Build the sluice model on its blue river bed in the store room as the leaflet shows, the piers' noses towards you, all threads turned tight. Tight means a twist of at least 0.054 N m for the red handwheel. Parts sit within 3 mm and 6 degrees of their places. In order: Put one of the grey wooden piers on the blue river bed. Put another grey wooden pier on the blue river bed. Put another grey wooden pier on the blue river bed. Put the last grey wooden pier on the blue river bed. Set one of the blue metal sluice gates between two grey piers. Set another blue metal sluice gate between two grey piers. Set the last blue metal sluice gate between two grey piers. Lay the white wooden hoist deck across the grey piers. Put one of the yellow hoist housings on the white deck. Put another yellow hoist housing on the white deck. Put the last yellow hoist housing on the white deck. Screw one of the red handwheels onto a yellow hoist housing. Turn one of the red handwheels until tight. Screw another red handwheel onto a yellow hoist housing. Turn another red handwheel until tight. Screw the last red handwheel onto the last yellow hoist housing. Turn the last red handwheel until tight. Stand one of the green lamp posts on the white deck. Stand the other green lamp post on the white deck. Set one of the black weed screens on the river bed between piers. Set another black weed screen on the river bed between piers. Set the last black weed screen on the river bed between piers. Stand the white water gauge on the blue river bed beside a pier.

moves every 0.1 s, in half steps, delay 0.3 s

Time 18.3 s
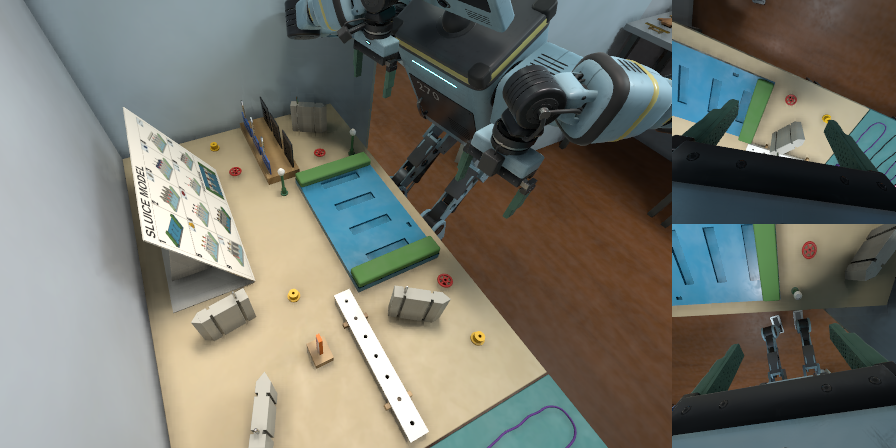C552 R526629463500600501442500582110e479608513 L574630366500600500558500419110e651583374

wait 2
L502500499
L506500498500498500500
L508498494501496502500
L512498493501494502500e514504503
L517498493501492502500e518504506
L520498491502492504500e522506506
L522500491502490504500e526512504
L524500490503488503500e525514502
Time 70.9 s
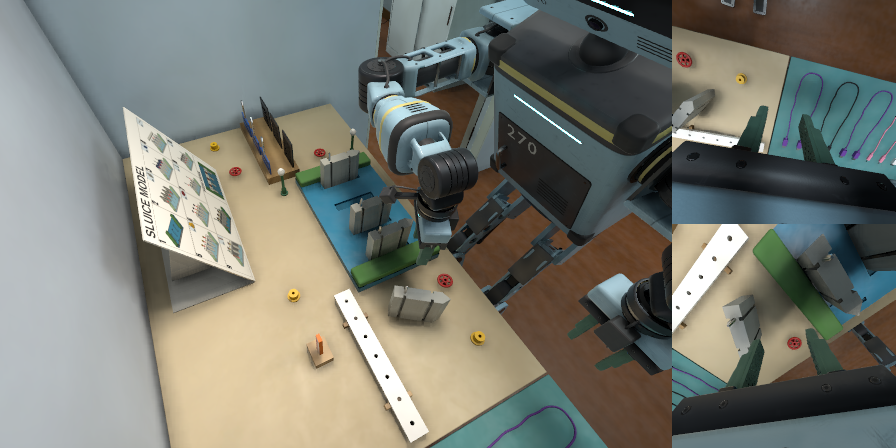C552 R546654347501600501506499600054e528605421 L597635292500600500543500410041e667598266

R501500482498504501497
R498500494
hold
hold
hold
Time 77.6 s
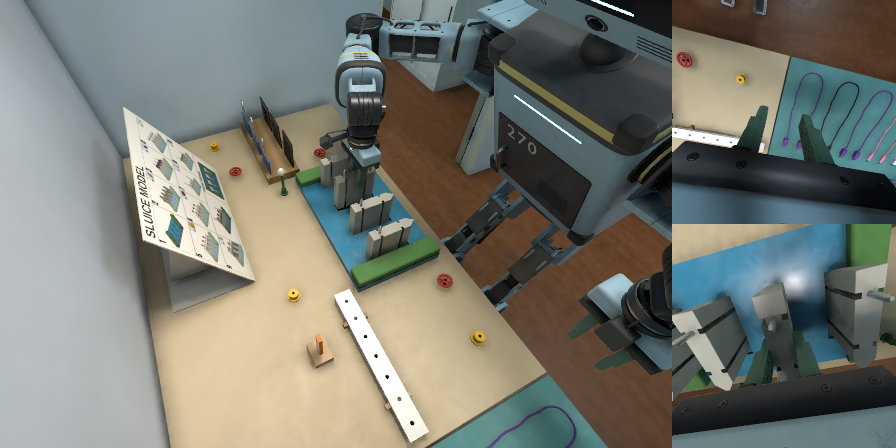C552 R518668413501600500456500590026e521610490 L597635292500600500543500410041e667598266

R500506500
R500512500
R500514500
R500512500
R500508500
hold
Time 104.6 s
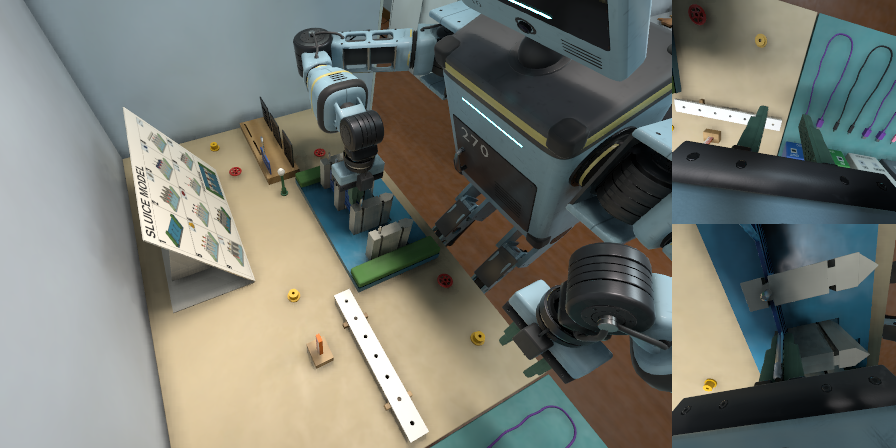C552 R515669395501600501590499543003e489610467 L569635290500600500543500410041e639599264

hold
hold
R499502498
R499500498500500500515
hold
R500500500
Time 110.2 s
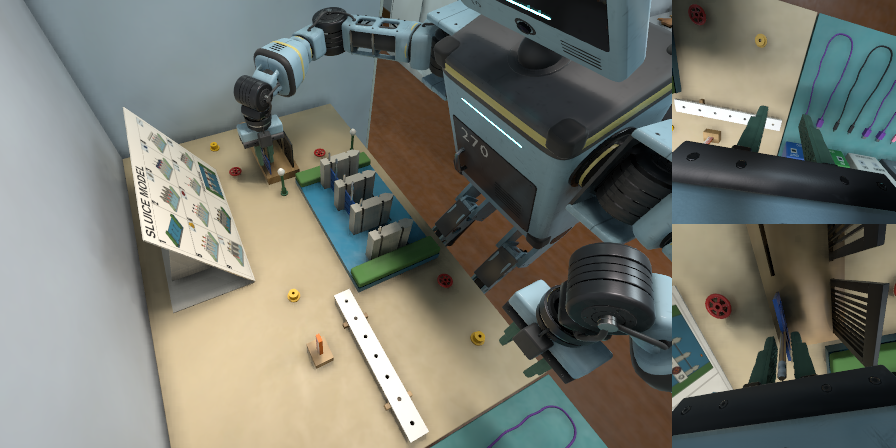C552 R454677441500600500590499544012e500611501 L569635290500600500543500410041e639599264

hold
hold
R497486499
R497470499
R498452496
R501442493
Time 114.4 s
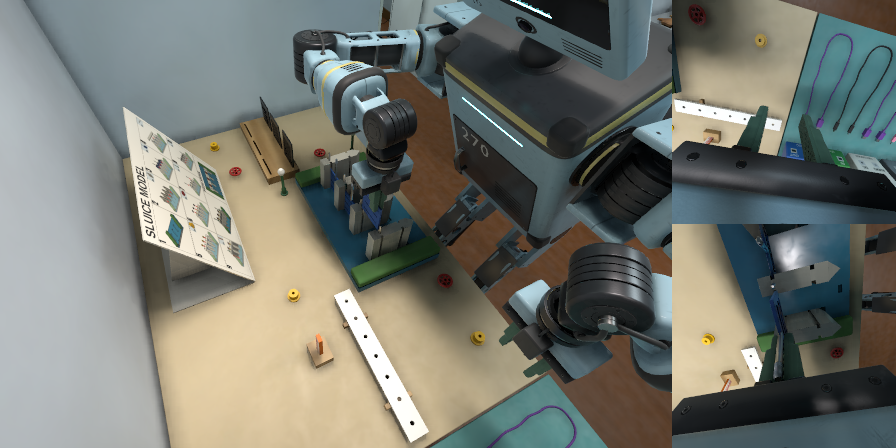C552 R525649375501600500590499543003e490599443 L569635290500600500543500410041e640598264

R499500498
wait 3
R500502500
R500506500
R500508500
R500508500
hold
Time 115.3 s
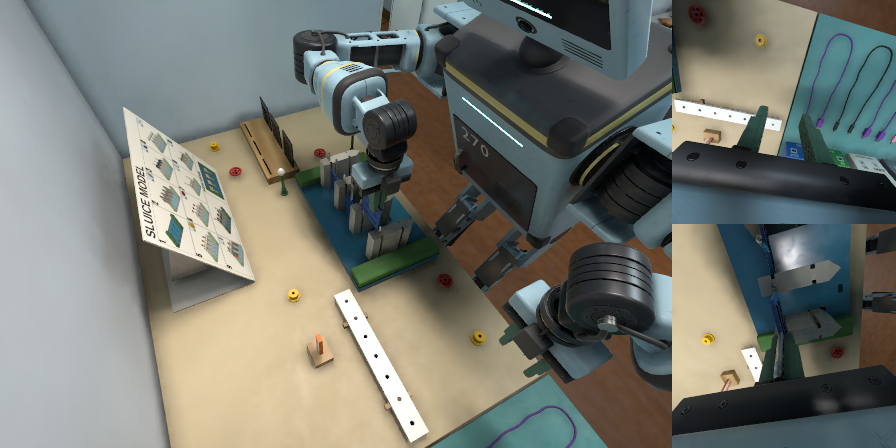C552 R525649374501600500590499543003e490599443 L569635290500600500543500410041e640598264

R500500500498500501500
hold
hold
R500512500
R500526500
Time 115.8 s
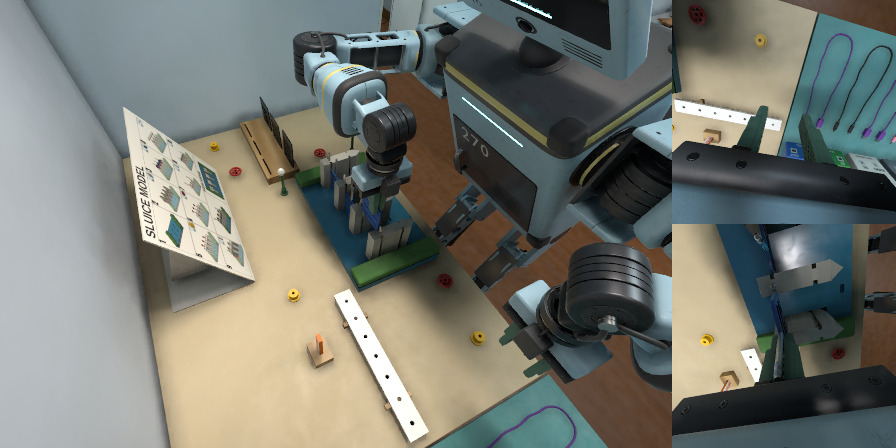C552 R525651374501600500590500543003e490600443 L569635290500600500543500410041e640598264

R500538500
R500546500
R498552501
R497552499
R499550498
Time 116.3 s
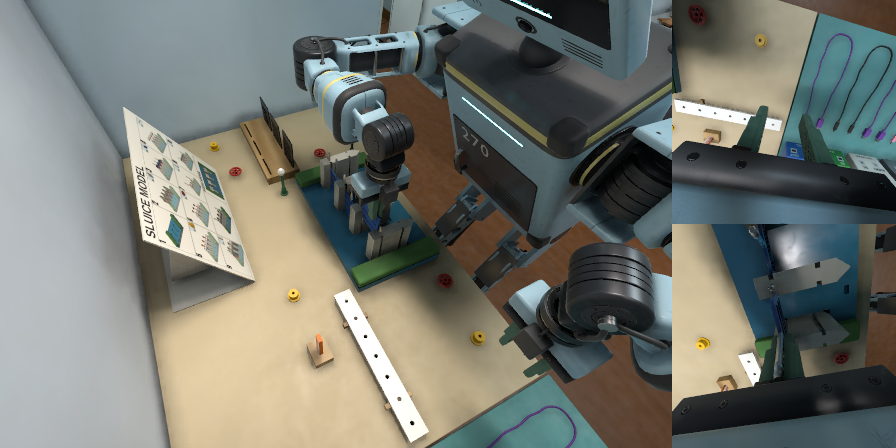C552 R525657374501600500590500543003e490603443 L569635290500600500543500410041e640598264

R499546498
R497536499
R497522499
R497510499
R497502499501500502500
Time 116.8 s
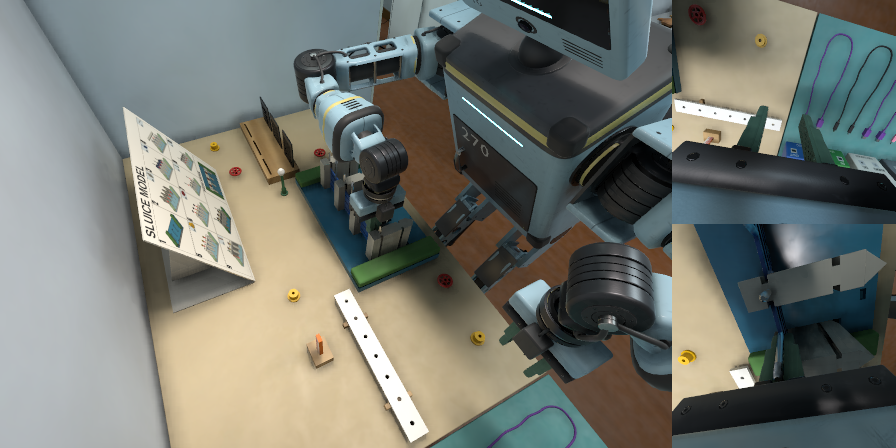C552 R525671375501600500590499543003e491611444 L569635290500600500543500410041e640598264

hold
hold
R498502501498500501515
hold
hold
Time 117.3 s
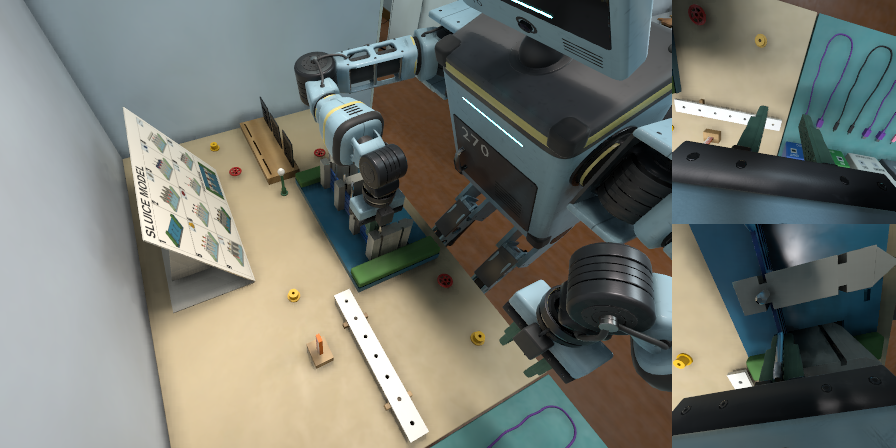C552 R525672374501600500590499543003e491613443 L569635290500600500543500410041e640598264

hold
hold
hold
R500484500 L493502503500506500500
R500464500 L483504505500516500500
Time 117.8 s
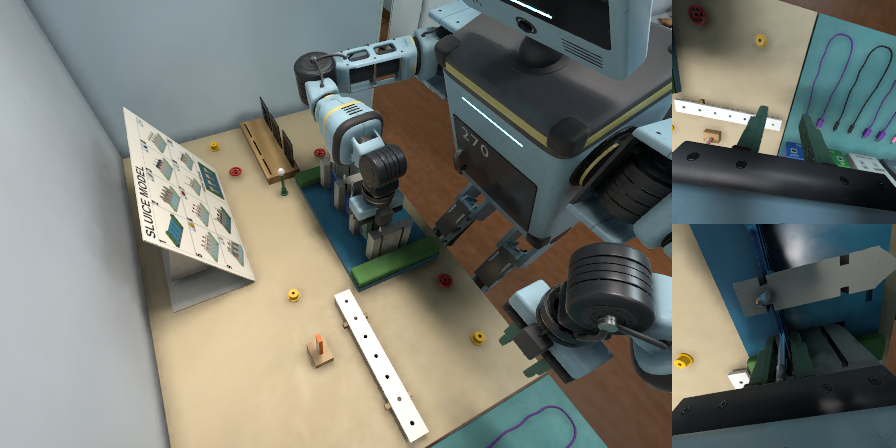C552 R525673374500600500590500543018e491613444 L569635290500600500543500410041e640598264

R500436500 L469508509500530500500
R500412500e498446496 L456512514500542500504
R499406503e498440501 L447518518500552500500
R494410507 L441526521500560500500
R475434517 L440534522500562500500
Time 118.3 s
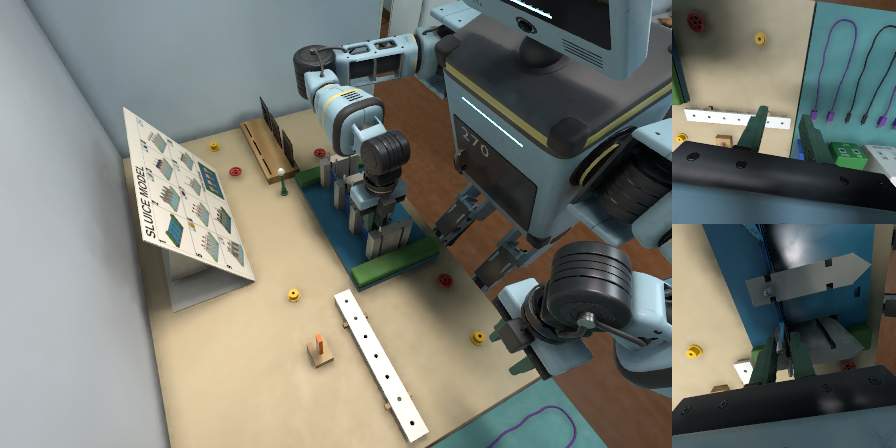C552 R525662374500600499590500543018e490609444 L564637292500600500527500404041e635598264

R454456529 L437540521501560502503
R430476545 L437548521501560502500
R415486556 L438554522500562500506e439514509
R410490560 L438564522500560500500e439518511
R407490562 L439572520501558502506e441526514
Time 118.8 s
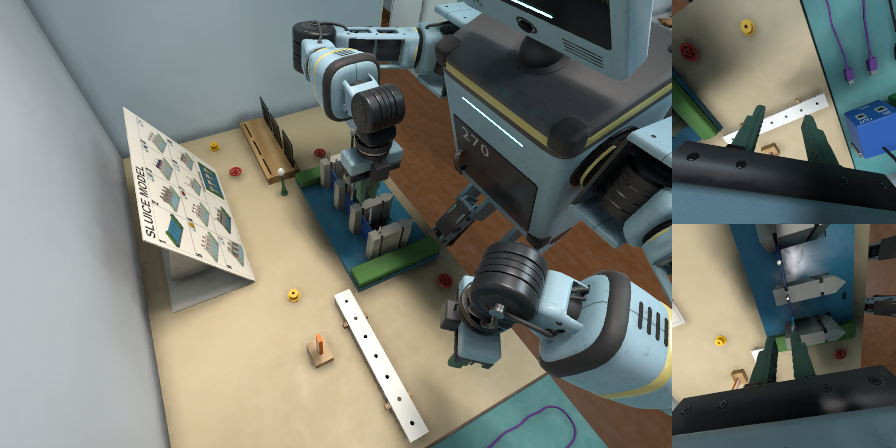C552 R517643379500600499590500543018e489597449 L547646298500600500471500404048e618601264

R406490560 L442578518501556502500
R407488557 L446576517501552502505
R409492561 L454574515500546500500
R409490561 L462560514501538502500
R410488558 L475542508501526502500
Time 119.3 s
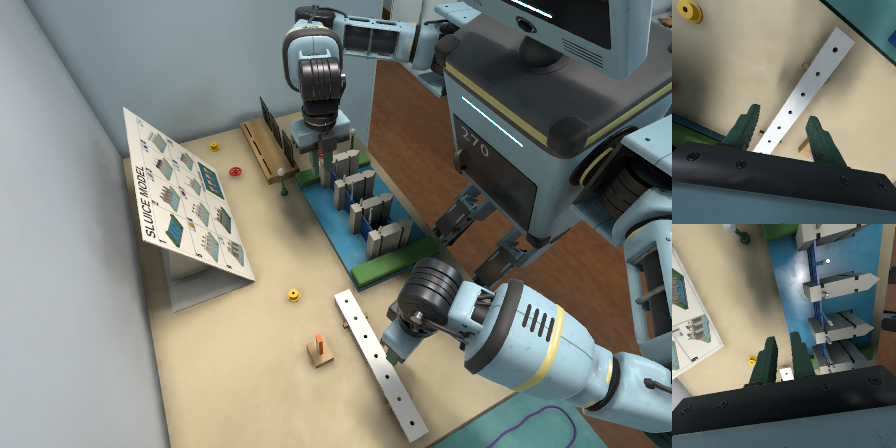C552 R492640396500600499590500543018e489597470 L531665304500600500424500435065e601607267

R410488558e509490531 L486526504499514503500
R408488559 L492510501499506503500
R410490560501500502500 L498502501500502500504
R414494559
R418490553
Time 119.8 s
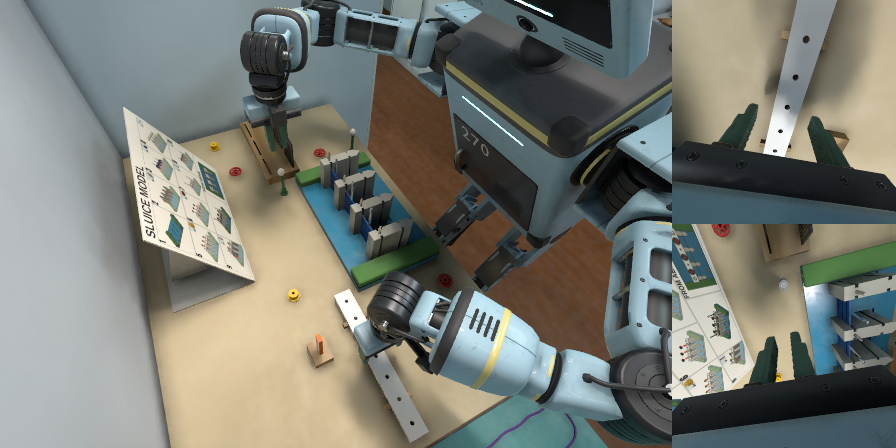C552 R466637413501600499590500543018e492597483 L523677306500600500410500457065e592614272

R440492539
R464496522
R482498510
L500500500500500500503
hold
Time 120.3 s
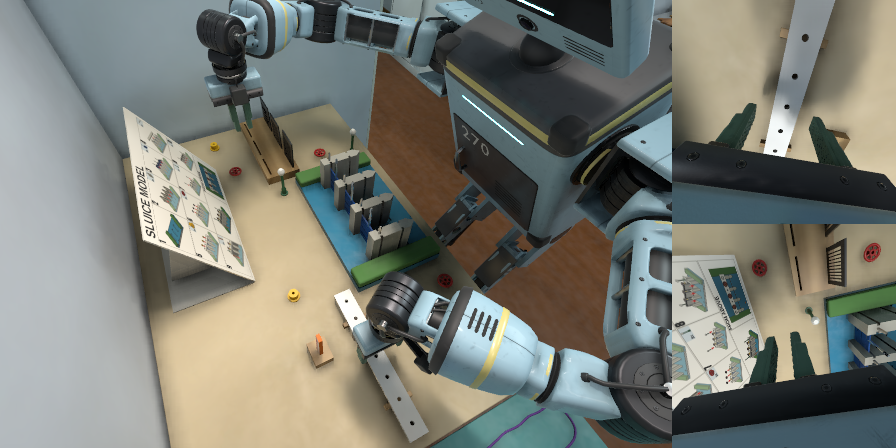C552 R446635426500600500590500543018e493596486 L523677307500600501409500457069e592614272

L500500500500500500494
hold
hold
L499510498
L497522499
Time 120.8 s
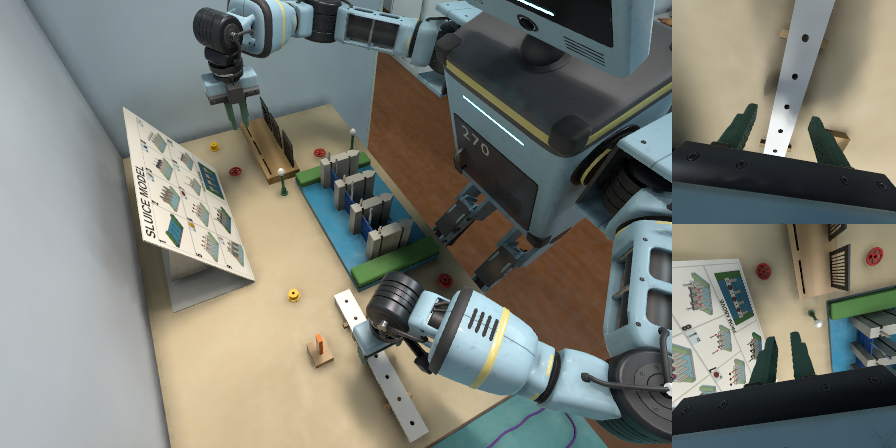C552 R445635427500600500590500543018e493596485 L523677306500600501409500457066e592614272

L495534498498500501500
L495540498
L497534499
L497522499
L499512498
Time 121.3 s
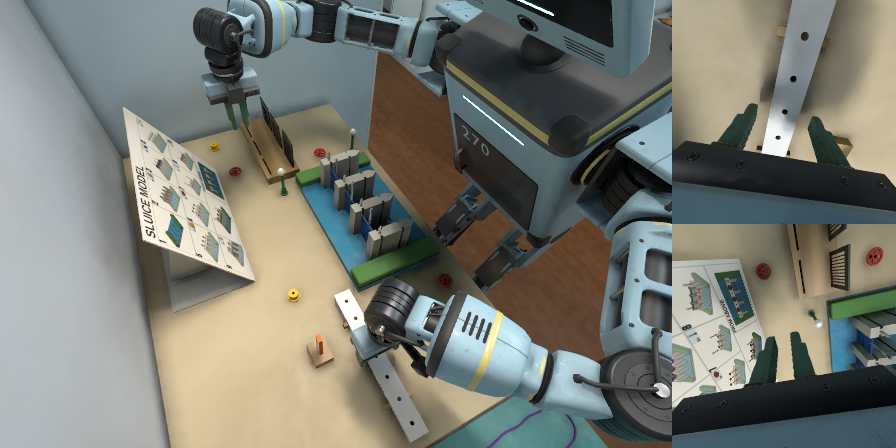C552 R445635427500600500590500543018e493596485 L522683306500600500410499457066e592616272

hold
hold
L500500500500500500460
L500500500500500500460
L500500500500500500460
L501498502500500500460
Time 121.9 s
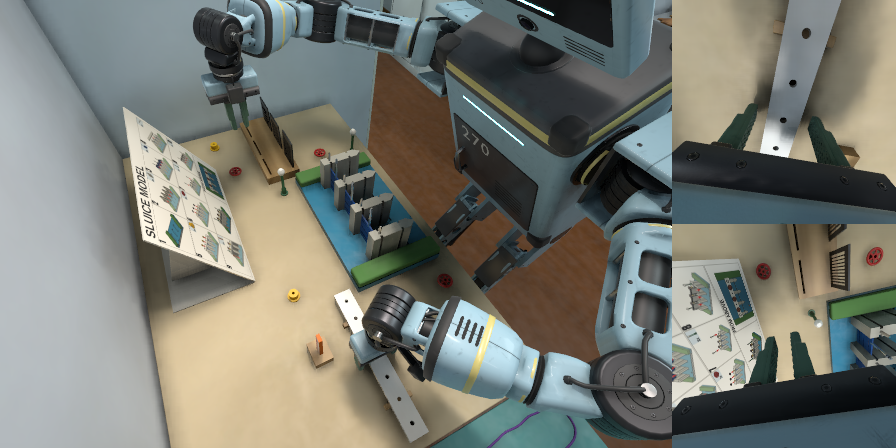C552 R445635427500600500590500543018e493596485 L522687306499600500409499457066e591619273

L500500500500500500490
L500500500500500500490
L500500500500500500490
hold
hold
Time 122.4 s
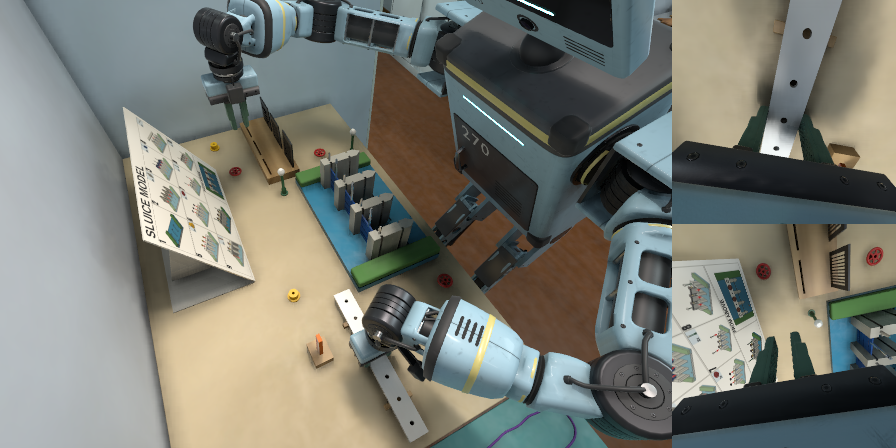C552 R445635427500600500590500543018e493596485 L522687306500600500409499457040e591619273

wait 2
L500484500
L500466500e501480493
L500440500e501466491
L501416502
L498398501
L500396500
L501396502
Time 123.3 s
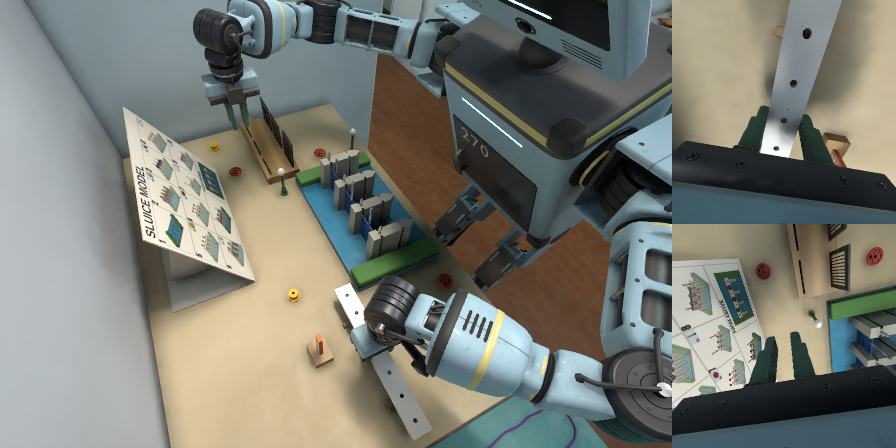C552 R445635427500600500590500543018e492597485 L522678306499600500409499458040e591615272

L501400506e494452502
L498416520e489458505
L495438539e475468513
L491466565
L486482584
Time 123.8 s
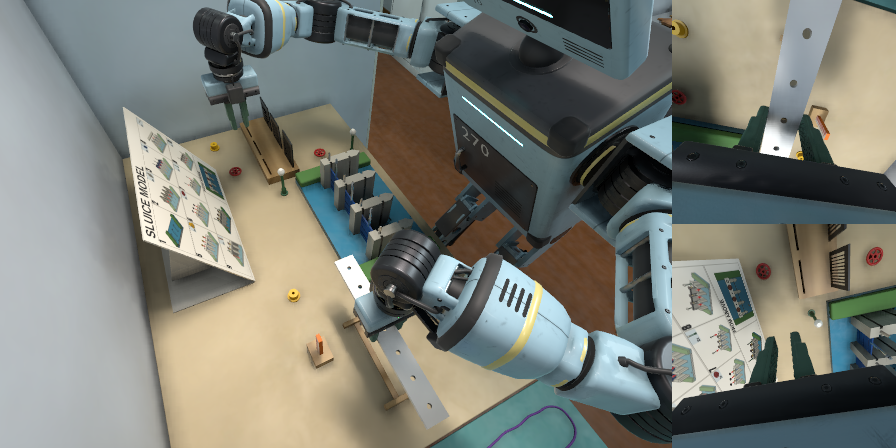C552 R445635427500600500590500543018e493596485 L522649307499600500410499457040e591603271

L488498599
L488500603
L487500606e436492549
L487502606e438490553
L486502604e438492559
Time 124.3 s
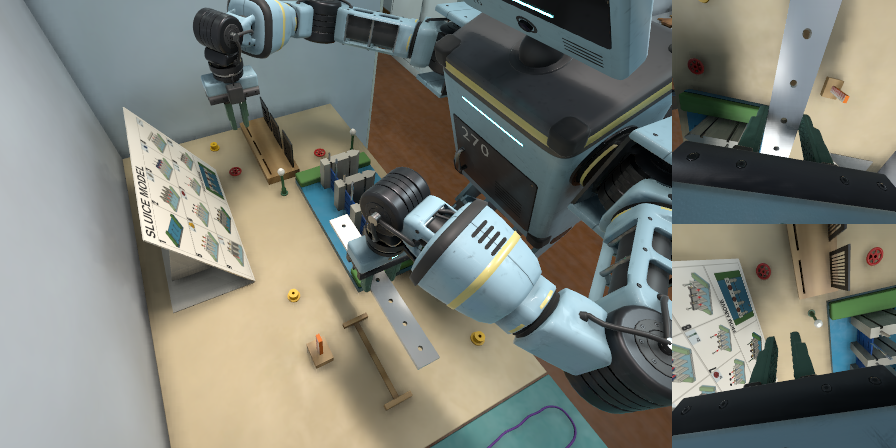C552 R445635427500600500590500543018e493596485 L520643329500600500410499457040e580598278

L486502604
L486500604
L486500604
R500500500 L486502604
L486502604498500501500
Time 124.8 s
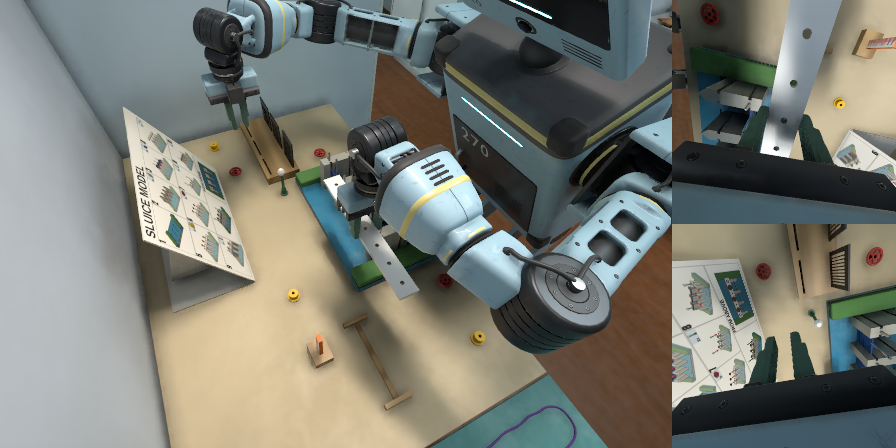C552 R445635427500600500590500543018e493596485 L516643358500600500410500457040e563596294

L485502602e461490586
L488502599501500502500e468490583
L490510578
L493518555
L496526530
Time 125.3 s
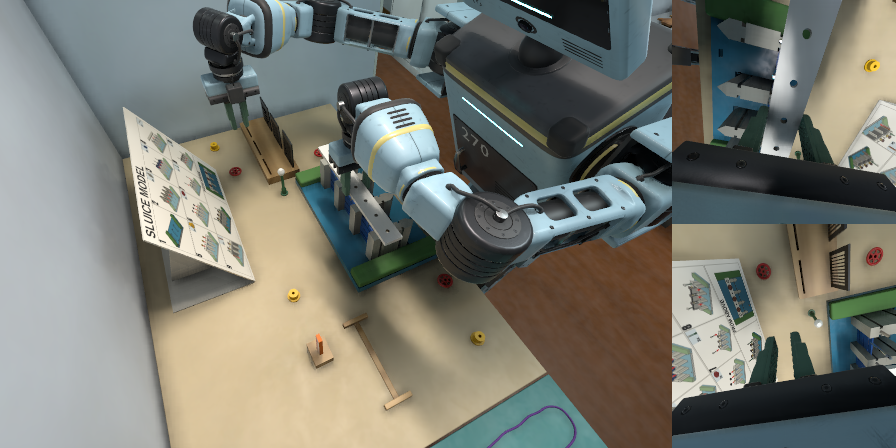C552 R445635427500600500590500543018e493596485 L513643387500600499410499457040e549596317

L498528512
L499518503
hold
hold
L503504501
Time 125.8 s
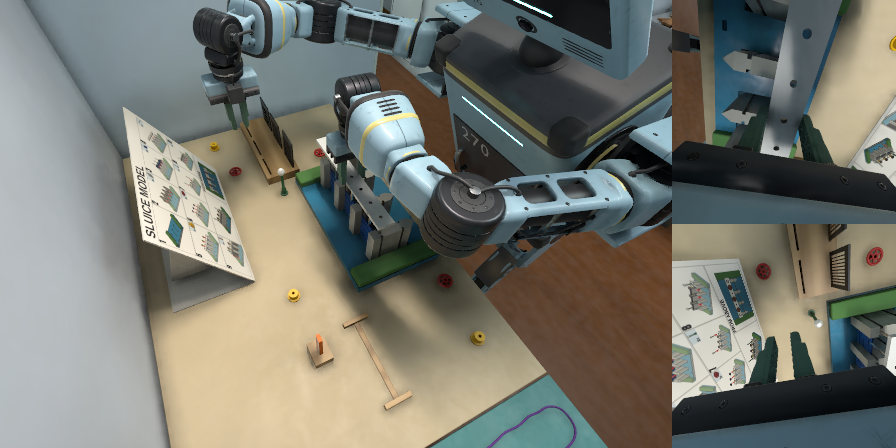C552 R445635427500600500590500543018e493596485 L511649398499600500410499457040e545598328

L505508502
L506510504
L503510503502500499500
hold
L500502500
hold
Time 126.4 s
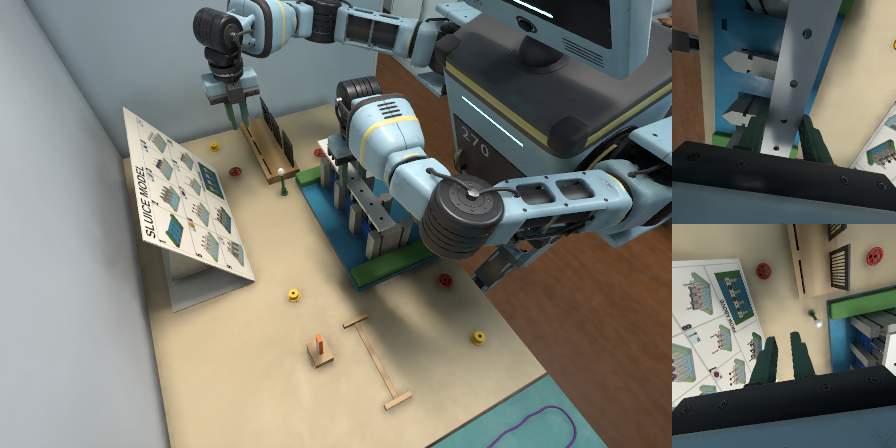C552 R445635427500600500590500543018e493596485 L512651398499600500410499457040e545599328

hold
L500504500
L500508500
L500508500
L500506500
L500504500
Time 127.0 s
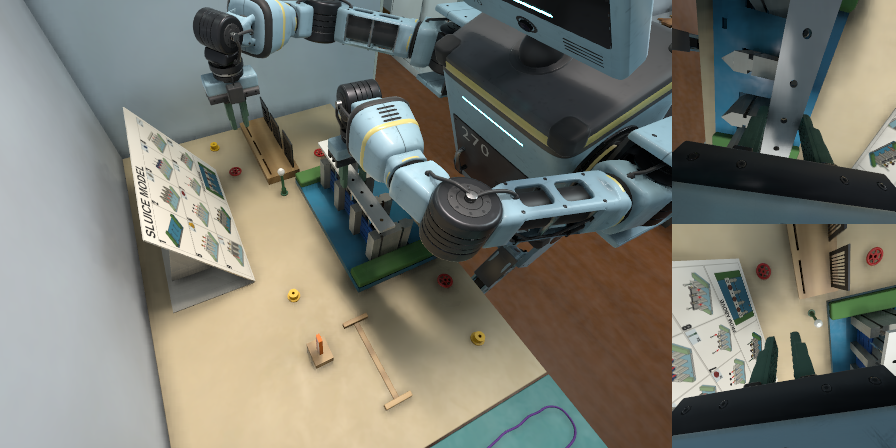C552 R445635427500600500590500543018e493596485 L512652398500600501410500457040e545600328

hold
hold
L500510500
L500522500
L500534500
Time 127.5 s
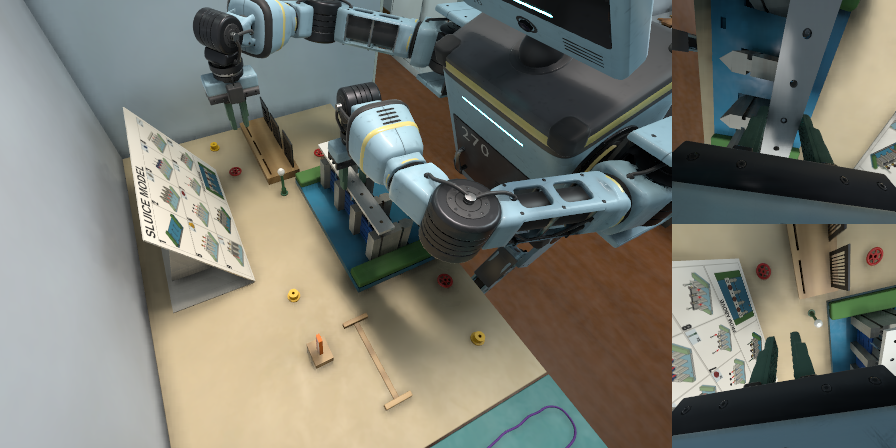C552 R445635427500600500590500543018e493596485 L512654398500600501410500457040e545601328

L500538500
L500530500e500510500
L500520500
L500508500
L500506500
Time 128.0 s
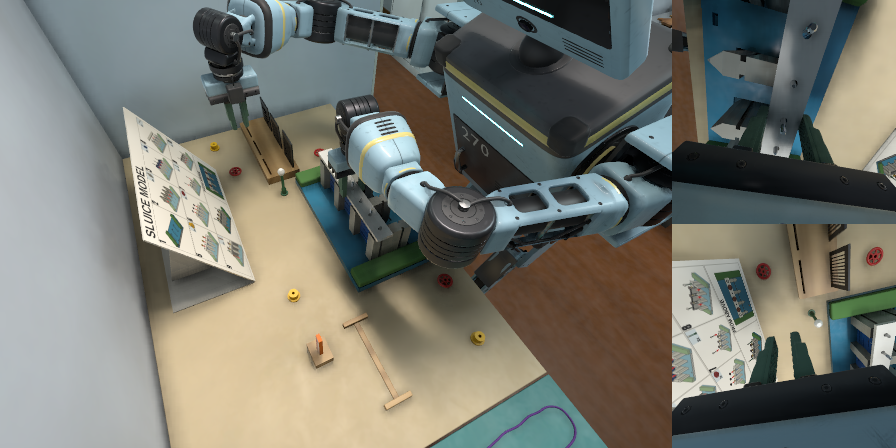C552 R445635427500600500590500543018e493596485 L512661398500600501410500457040e545605328

hold
hold
L500502500
L500500500498500501514
L500500500500500500513
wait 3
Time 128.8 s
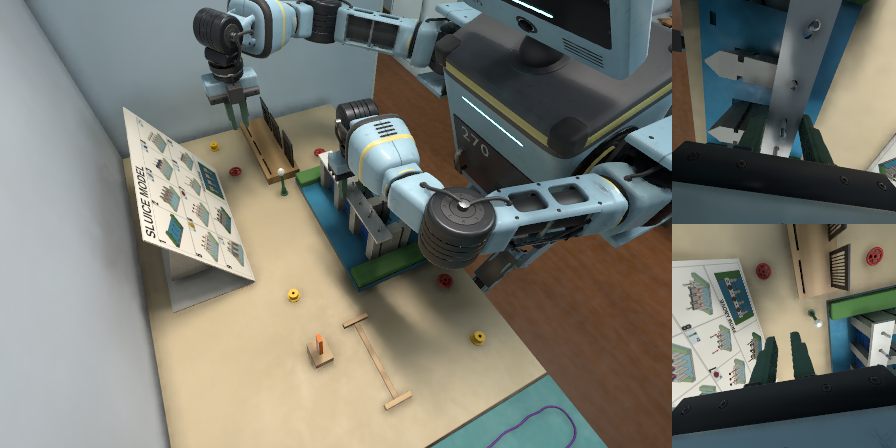C552 R445635427500600500590500543018e493596485 L512662398500600500410500457044e545605328

hold
L500484500
L500466500
L498442496
L495426493498504501500
L489430481500514500500
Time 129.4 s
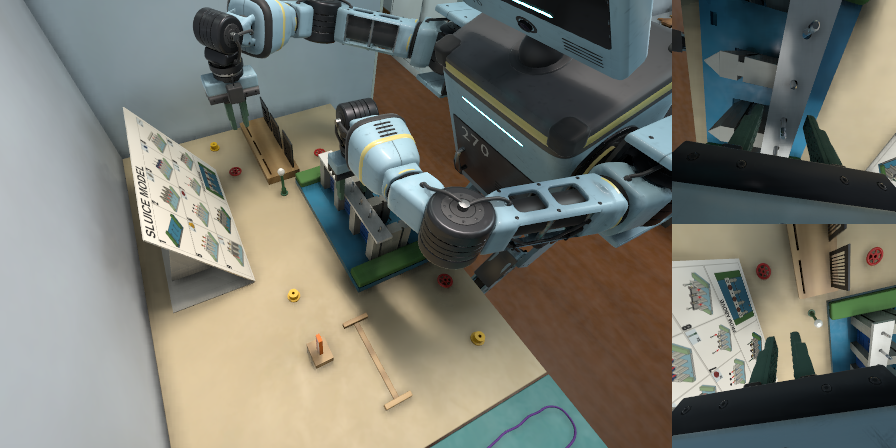C552 R445635427500600500590500543018e493596485 L512661398500600501410500457053e545605328

L481450467500524500500
L467474444500536500500e508482473
L455490426500548500503e513492460
L448500415500556500500e513502460
L447502412500560500496e513504464
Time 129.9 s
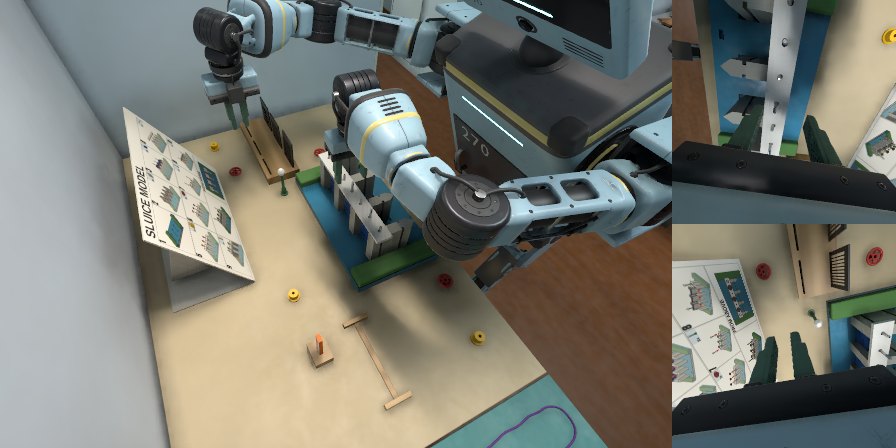C552 R445635427500600500590500543018e493596485 L510644394499600500406500467053e546597326

L445502408500562500500e514506466
L445500406500562500500e510502474
L445502406500562500500e507502482
L444502411499562503500e507500486
L449506417499558503500
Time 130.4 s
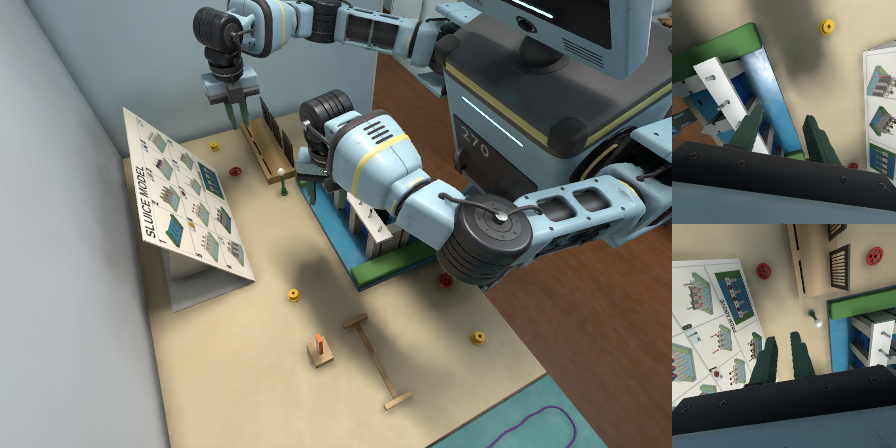C552 R445635427500600500590500543018e493596485 L496643371500600501402499519052e550596316

L455510426500550500503
L466528447500538500500
L479552466499526503500
L488576481499514503496
L494594492
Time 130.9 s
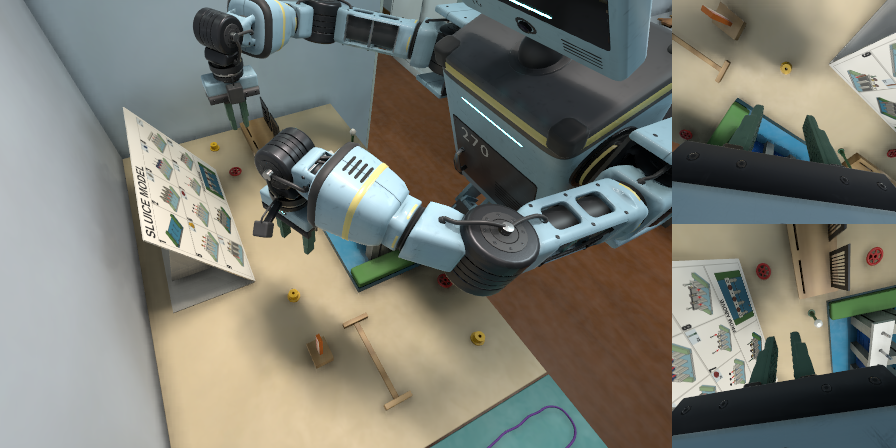C552 R445635427500600500590500543018e493597485 L481645347500600501426499567053e550597313

L499602498e503546501
L500594500
L500570500
L500544500
L500518500
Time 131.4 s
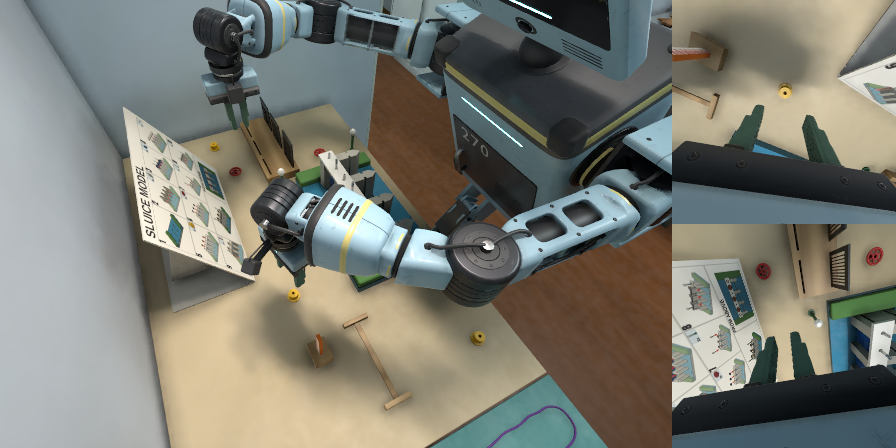C552 R445635427500600500590500543018e493596485 L478667342499600500435499576051e550608313

L501506502
hold
hold
L498512501
L498526501
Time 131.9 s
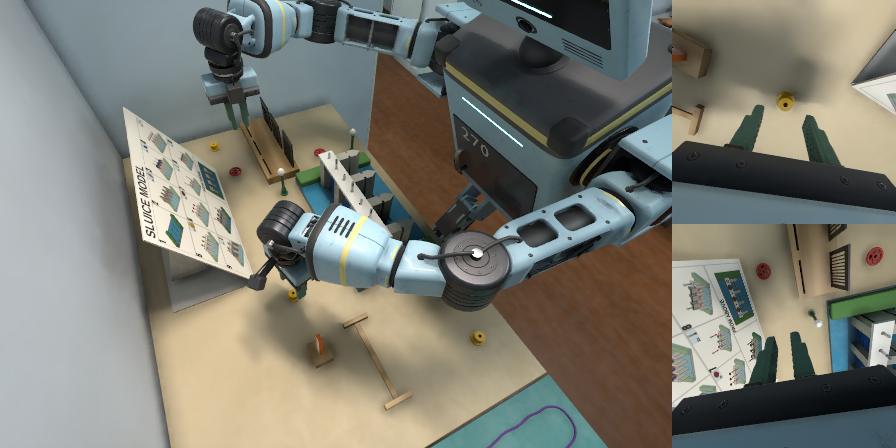C552 R445635427500600500590500543018e493596485 L478678342499600500435499576051e551614315

L498540501
L496548502
L498542501
L500528500
hold
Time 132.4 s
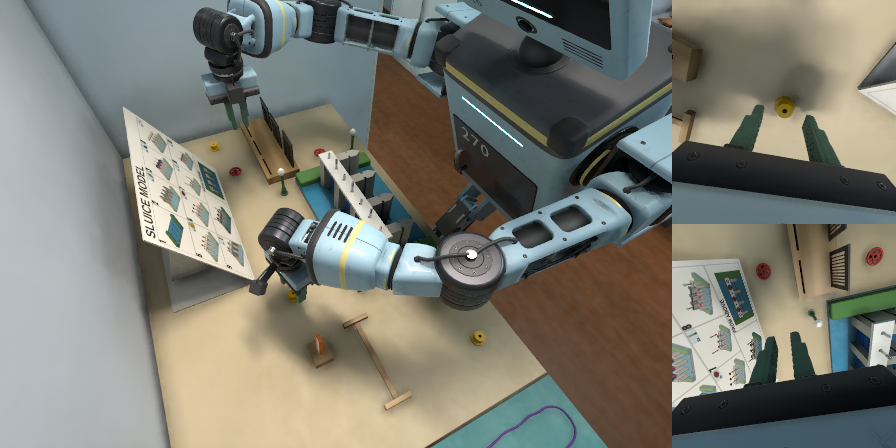C552 R445635427500600500590500543018e493596485 L478684342499600500435499576051e550617316

L500504500
L499500498500500500460
L499500498500500500460
L500500500500500500460
L500500500500500500468
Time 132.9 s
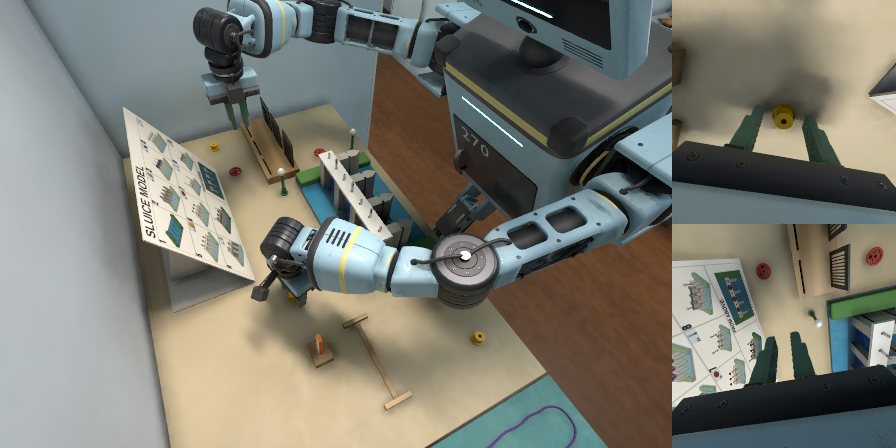C552 R445635427500600500590500543018e493596485 L478689342499600500435499576051e550620318

hold
hold
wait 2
L501486502
L501466502
L500438500
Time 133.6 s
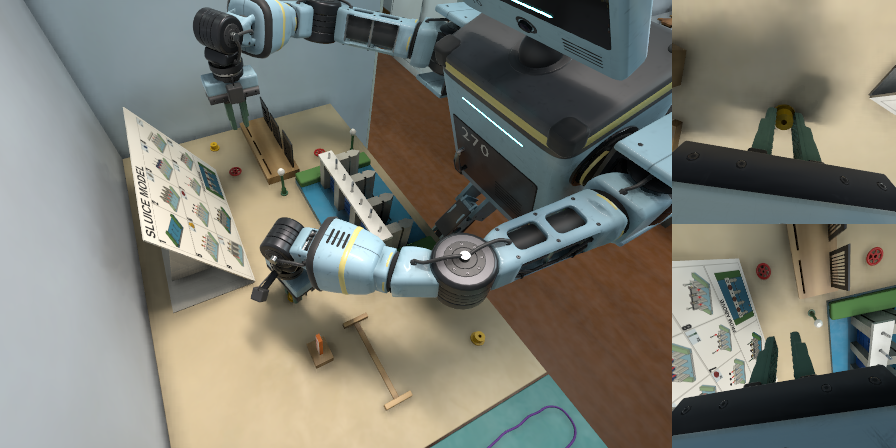C552 R445635427500600500590500543018e493596485 L478689342499600500435499576021e550620318

L500414500e497450484
L500400500e498440486
L500394500
L500392500
L503398503
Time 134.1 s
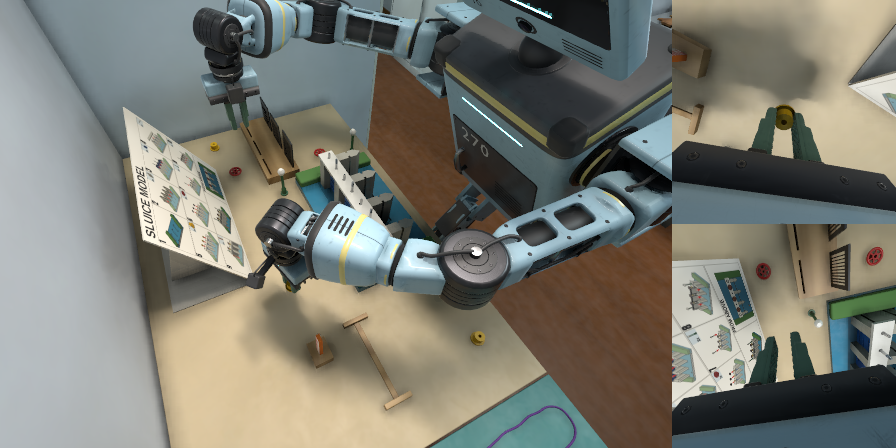C552 R445635427500600500590500543018e493596485 L477674342499600500435499576021e550614315

L514412512
L527434523
L547458539e515474474
L563480551
L576494561499502498500
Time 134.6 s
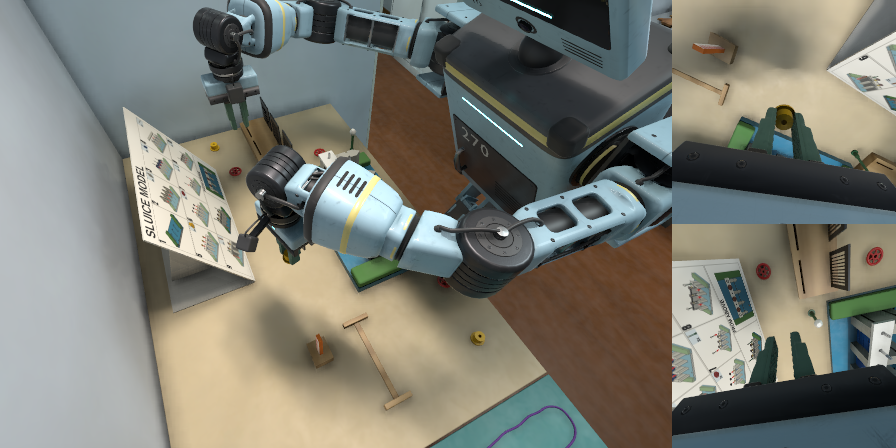C552 R445635427500600500590500543018e493596485 L480647344499600500435499576021e550600313

L580502566
L584506568e509500485
L584506568
L584504568
L581506567
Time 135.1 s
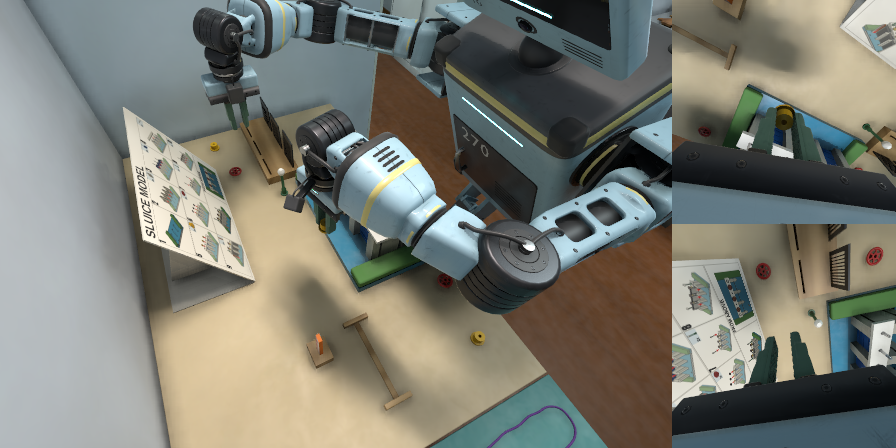C552 R445635427500600500590500543018e493596485 L499643359498600500436499576021e554597306

L566508557
L549512542
L531518526
L514524512
L503518503
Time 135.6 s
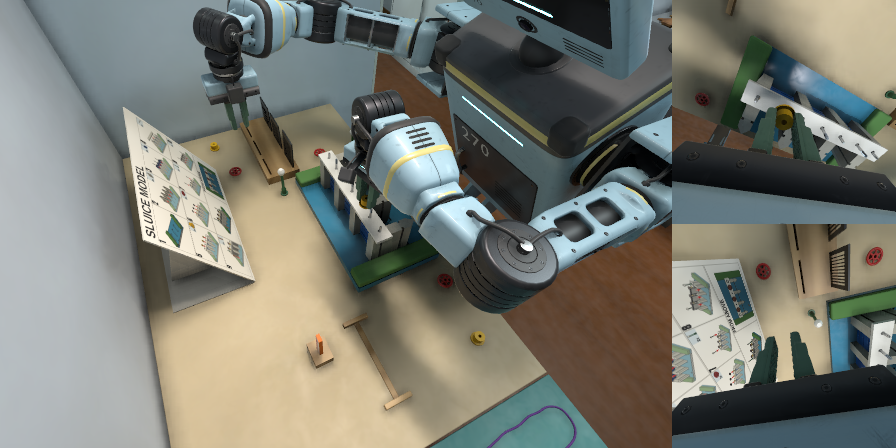C552 R445635427500600500590500543018e493596485 L519644376499600500436499576021e554597306

hold
hold
hold
L500504500
L499508498
L499510498500498500500e501498497
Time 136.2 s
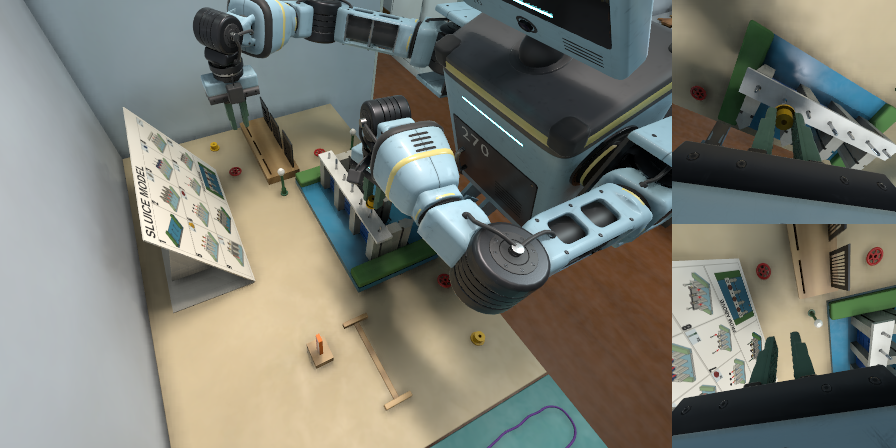C552 R445635427500600500590500543018e493596485 L522648378499600501436499576021e553600307

L499510498
hold
hold
hold
L500504500
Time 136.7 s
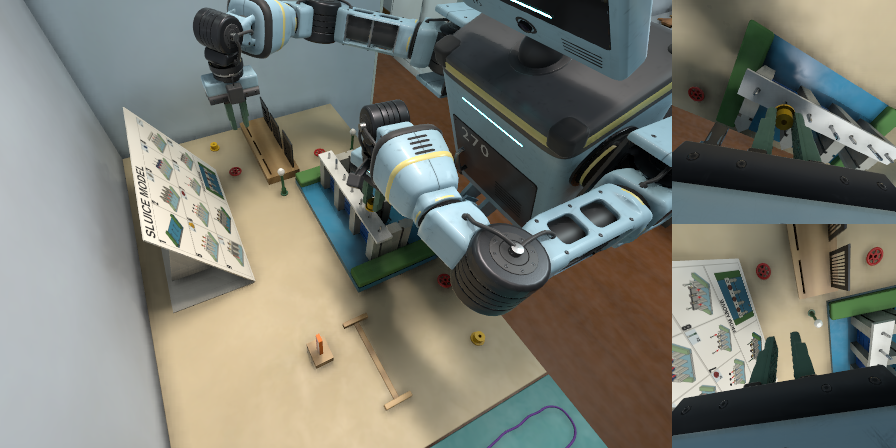C552 R445635427500600500590500543018e493596485 L522650378499600501435499576021e553600307

L500508500
L500510500
L500508500
L500504500
hold
hold
